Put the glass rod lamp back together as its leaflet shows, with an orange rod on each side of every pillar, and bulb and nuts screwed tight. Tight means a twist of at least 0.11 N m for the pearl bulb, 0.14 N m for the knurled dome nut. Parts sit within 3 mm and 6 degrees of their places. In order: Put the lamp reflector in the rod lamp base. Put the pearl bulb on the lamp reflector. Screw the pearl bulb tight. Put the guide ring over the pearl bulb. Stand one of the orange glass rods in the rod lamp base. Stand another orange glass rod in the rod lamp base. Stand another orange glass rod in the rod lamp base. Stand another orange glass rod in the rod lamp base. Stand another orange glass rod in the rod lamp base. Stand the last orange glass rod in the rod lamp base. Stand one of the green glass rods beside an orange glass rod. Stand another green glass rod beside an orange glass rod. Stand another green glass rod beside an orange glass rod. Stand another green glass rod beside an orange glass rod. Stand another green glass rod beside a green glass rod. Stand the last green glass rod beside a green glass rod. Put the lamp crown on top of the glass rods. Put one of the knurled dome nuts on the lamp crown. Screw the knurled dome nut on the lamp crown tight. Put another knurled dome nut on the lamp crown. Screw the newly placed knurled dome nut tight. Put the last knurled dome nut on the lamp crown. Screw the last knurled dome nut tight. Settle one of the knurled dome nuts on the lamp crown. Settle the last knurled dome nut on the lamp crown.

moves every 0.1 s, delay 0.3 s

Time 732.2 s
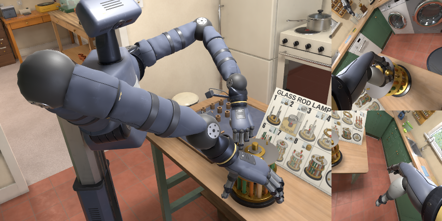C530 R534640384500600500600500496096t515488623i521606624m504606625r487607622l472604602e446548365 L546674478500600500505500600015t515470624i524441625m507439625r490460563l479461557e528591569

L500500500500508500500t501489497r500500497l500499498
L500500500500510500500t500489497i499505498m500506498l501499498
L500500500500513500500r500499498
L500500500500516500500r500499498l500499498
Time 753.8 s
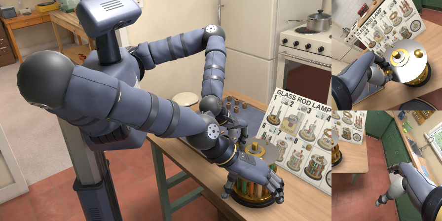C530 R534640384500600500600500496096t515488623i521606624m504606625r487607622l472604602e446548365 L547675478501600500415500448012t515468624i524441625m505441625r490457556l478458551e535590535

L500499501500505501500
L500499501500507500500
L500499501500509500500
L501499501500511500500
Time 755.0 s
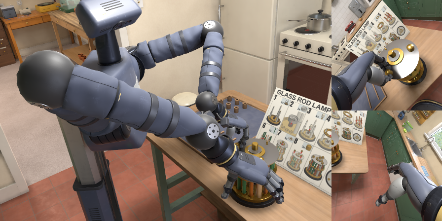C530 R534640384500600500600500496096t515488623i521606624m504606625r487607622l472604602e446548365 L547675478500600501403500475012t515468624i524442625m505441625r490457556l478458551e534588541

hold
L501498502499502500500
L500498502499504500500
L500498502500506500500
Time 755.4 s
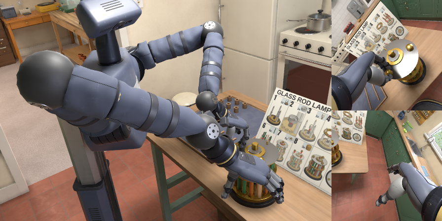C530 R534640384500600500600500496096t515488623i521606624m504606625r487607622l472604602e445548365 L547675478500600501403500477012t515468624i524442625m505441625r490457556l478458551e535589542

L500498501500507500500
L500498501500507500500
L500498502500507500500t499475490i498511496m500510496
L500498502500506500500
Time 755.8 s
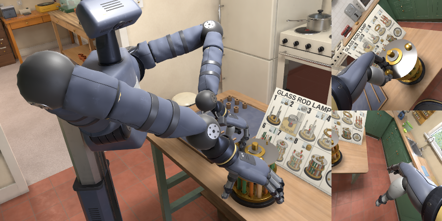C530 R534640384500600500600500496096t515488623i521606624m504606625r487607622l472604602e445548365 L547675478500600500401500485012t515468624i524441625m505441625r490457556l478458551e534588544

L501498501500505500500
L501499501
hold
hold
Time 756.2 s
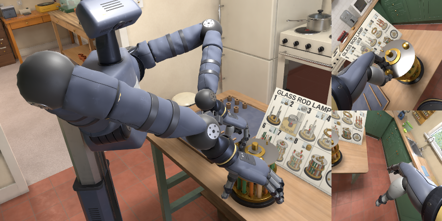C530 R534640384500600500600500496096t515488623i521606624m504606625r487607622l472604602e445548365 L547675478500600500400500494012t515468624i524441625m505441625r490457556l478458551e534588546

hold
L501498502500502500500
L501498502500504500500
L501498501500505500500
L501498501499507500500
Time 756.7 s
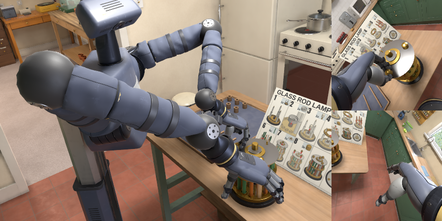C530 R534640384500600500600500496096t515488623i521606624m504606625r487607622l472604602e446548365 L546675478500600500400500495012t515468624i524441625m505441625r490457556l478458551e534588547

L501498501499508500500
L501498501500508500500
L501498501500506500500
L500498501500504500500t498475490
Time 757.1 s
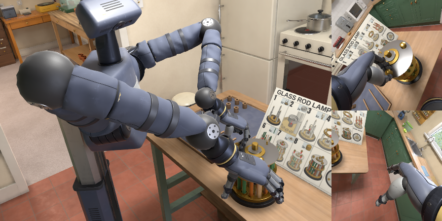C530 R534640384500600500600500496096t515488623i521606624m504606625r487607622l472604602e446548365 L546675478500600500400500505012t515468624i524441625m505441625r490457556l478458551e533587549

hold
hold
hold
L501499501500502500500
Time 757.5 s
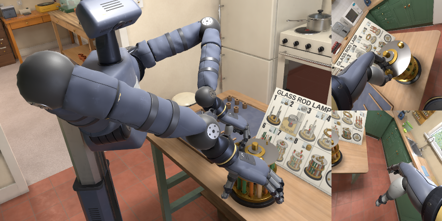C530 R534640384500600500600500496096t515488623i521606624m504606625r487607622l472604602e445548365 L546675478500600500401500511012t515468624i524441625m505441625r490457556l478458551e533587550

L501499500500504500500
L501499501500506501500
L501499501499508501500
L501499501499508500500
L501499501500507500500
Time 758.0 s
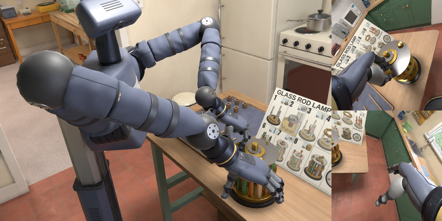C530 R534640384500600500600500496096t515488623i521606624m504606625r487607622l472604602e446548365 L546675478500600501401500515012t515468624i524441625m505441625r490457556l478458551e533586552

L501499501500506500500
L501499501500505500500
hold
hold
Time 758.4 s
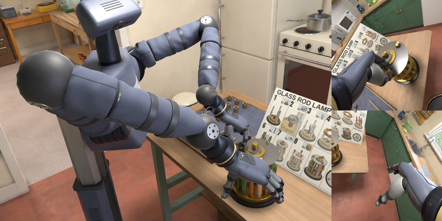C530 R534640384500600500600500496096t515488623i521606624m504606625r487607622l472604602e446548365 L546675478500600500403500525012t515468624i524441625m505441625r490457556l478458551e532586554

hold
L501498501500502500500
L501498501500503500500
L502498501500505500500
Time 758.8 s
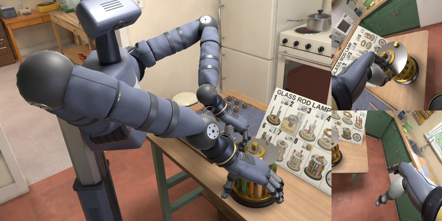C530 R534640384500600500600500496096t515488623i521606624m504606625r487607622l472604602e445548365 L546675478500600500404500529012t515468624i524441625m505441625r490457556l478458551e532586555

L502498501500507500500
L501498501500507500500
L501498501499507500500
L501498500499506500500t497476490i497512495m501510495
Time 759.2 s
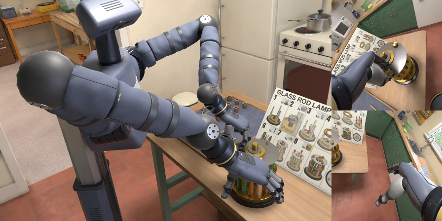C530 R534640384500600500600500496096t515488623i521606624m504606625r487607622l472604602e445548365 L547675478500600500406500535012t515468624i524441625m505441625r490457556l478458551e531586556

L501498500500504500500
hold
hold
hold
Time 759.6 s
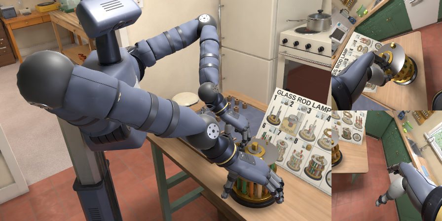C530 R534640384500600500600500496096t515488623i521606624m504606625r487607622l472604602e446548365 L547675478500600500409500542012t515468624i523441625m506441625r490457556l478458551e531585558

L501498501500502501500
L500498501500504501500
L500498501499506500500
L500498500499507500500
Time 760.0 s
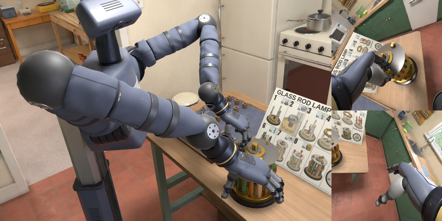C530 R534640384500600500600500496096t515488623i521606624m504606625r487607622l472604602e446548365 L547675478500600501410500544012t515468624i523441625m506441625r490457556l478458551e531585558

L500498500500507500500
L500498500500507500500
L500498500500506500500
L500498500499504501500
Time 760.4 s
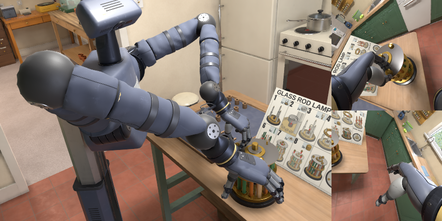C530 R534640384500600500600500496096t515488623i521606624m504606625r487607622l472604602e446548365 L547675478500600500414500550012t515468624i523441625m506441625r490457556l478458551e530585560

hold
L499498500500501500500
L499498499500501500500
hold
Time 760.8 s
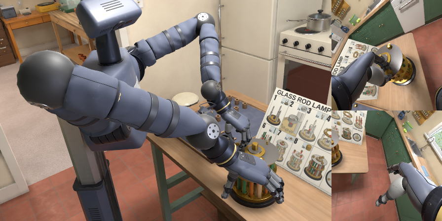C530 R534640384500600500600500496096t515488623i521606624m504606625r487607622l472604602e446548365 L547675478500600500417500556012t515468624i523440625m506441625r490457556l478458551e530584561

hold
L500498500500502500500
L500498500500504500500
L500498500500506500500
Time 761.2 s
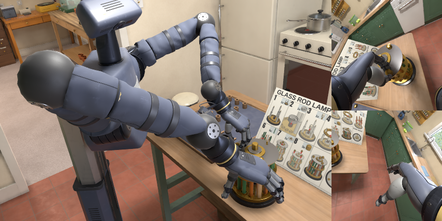C530 R534640384500600500600500496096t515488623i521606624m504606625r487607622l472604602e446548365 L547675478500600500417500556012t515468624i523440625m506441625r490457556l478458551e530584561

L501498500499507501500t496476491m500509496
L500498500500507501500
L500498500500507500500
L500498500500506500500
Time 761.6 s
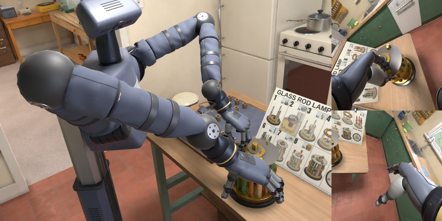C530 R534640384500600500600500496096t515488623i521606624m504606625r487607622l472604602e446548365 L547675478501600500421500561012t515468624i523440625m506441625r490457556l478458551e529584562

L500498500500504500500e498501505
hold
hold
hold
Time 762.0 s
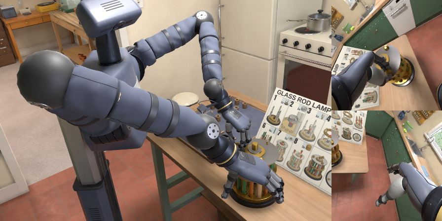C530 R534640384500600500600500496096t515488623i521606624m504606625r487607622l472604602e445548365 L547675478500600500427500568012t515468624i523440625m506441625r490457556l478458551e529583563

hold
L500498500499503501500
L500498500499506501500
L500498500500507500500t495476490m500510495
L500498500500508500500e499499505
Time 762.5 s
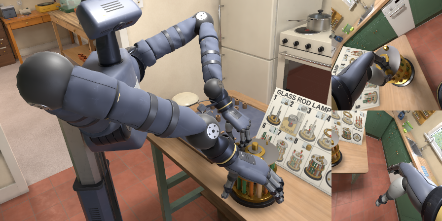C530 R534640384500600500600500496096t515488623i521606624m504606625r487607622l472604602e445549365 L547675478501600500427500569012t515468624i523440625m506441625r490457556l478458551e528584564

L500498500500508500500
L500498500500506500500e499503505
hold
hold
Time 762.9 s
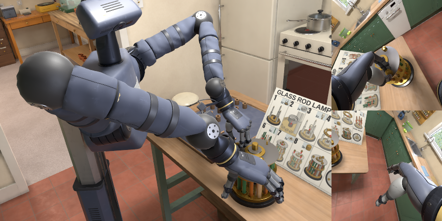C530 R534640384500600500600500496096t515488623i521606624m504606625r487607622l472604602e445549365 L547675478500600500434500575012t515468624i523440625m506441625r490457556l478458551e528584565

hold
hold
L500498500499503501500
L500498500500506501500
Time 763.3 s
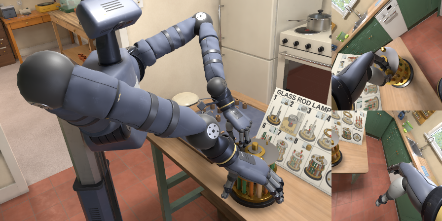C530 R534640384500600500600500496096t515488623i521606624m504606625r487607622l472604602e445549365 L547675478501600500437500578012t515468624i523440625m506441625r490457556l478458551e528585566

L500498500500508500500
L499498500500508500500e499497501
L499498500500507500500t493476490
L500498500500506500500e499499502
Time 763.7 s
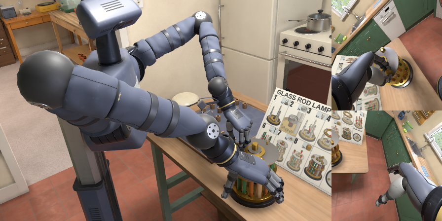C530 R534640384500600500600500496096t515488623i521606624m504606625r487607622l472604602e445549365 L547675478500600500443500582012t515468624i523440625m506441625r490457556l478458551e527583566

hold
hold
hold
hold
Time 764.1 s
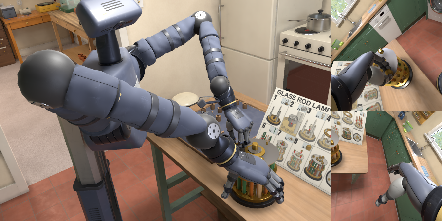C530 R534640384500600500600500496096t515488623i521606624m504606625r487607622l472604602e446548365 L547675478501600500449500586012t515468624i523440625m506441625r490457556l478458551e527584567

L500498500499503501500e499498501
L500498500500505501500e499499501
L500499500500507500500
L500499499500508500500e499495498
L500498499500507500500
